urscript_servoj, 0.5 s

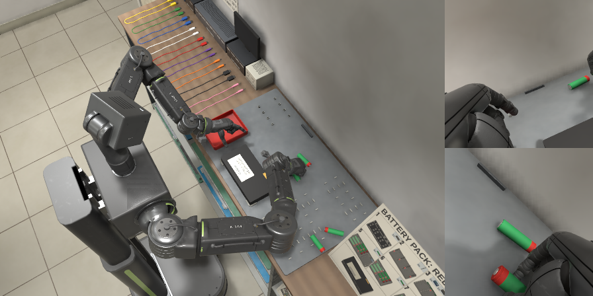R joints 78 28 -105 89 40 -58 81, 591 -82 23, 0 0 -100, 100 1 0, 6, tips 13 27 105, 13 54 105, 5 38 53, -9 36 47, -18 35 43. L joints 82 60 -123 132 -15 -53 130, 461 137 83, 34 -42 -84, -93 -5 -35, 54, tips 13 6 104, 13 -84 105, 5 -37 62, -8 -34 56, -18 -33 50. Torso joints 711. Base. Camera 103 -617 1370, 19 49 -85, 88 -47 -7
servoj([1.3651, 0.4834, -1.8278, 1.5466, 0.6925, -1.0144, 1.4202]) # right
rq_move(235) # right
set_thumb([0.013, 0.027, 0.105]) # right
set_index([0.013, 0.054, 0.105]) # right
set_middle([0.005, 0.038, 0.053]) # right
set_ring([-0.009, 0.036, 0.047]) # right
set_little([-0.018, 0.035, 0.043]) # right
servoj([1.4390, 1.0486, -2.1451, 2.2971, -0.2651, -0.9299, 2.2671]) # left
rq_move(85) # left
set_thumb([0.013, 0.006, 0.104]) # left
set_index([0.013, -0.084, 0.105]) # left
set_middle([0.005, -0.037, 0.062]) # left
set_ring([-0.008, -0.034, 0.056]) # left
set_little([-0.018, -0.033, 0.050]) # left
set_torso([0.711])
set_base([0.000, 0.000, 0.0000])

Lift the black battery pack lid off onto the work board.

servoj([1.4044, 0.5056, -1.8093, 1.5960, 0.7303, -1.0530, 1.4016]) # right
rq_move(222) # right
set_thumb([0.013, 0.024, 0.105]) # right
set_index([0.013, 0.056, 0.105]) # right
set_middle([0.005, 0.037, 0.053]) # right
servoj([1.4406, 1.0567, -2.1467, 2.2992, -0.2687, -0.9162, 2.2636]) # left
rq_move(189) # left
set_thumb([0.013, -0.018, 0.104]) # left
set_index([0.013, -0.059, 0.105]) # left
set_ring([-0.008, -0.034, 0.055]) # left
